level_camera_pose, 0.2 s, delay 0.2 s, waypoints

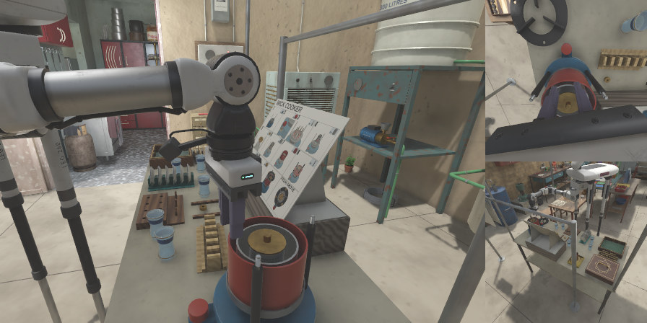R -15 235 337, 1 100 0, -43 1 90, 30. Base. Camera 471, 1 35 94, 100 -2 0
R496559334501600500457501590030 B500500500

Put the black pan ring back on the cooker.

R479571322501600500455500589030
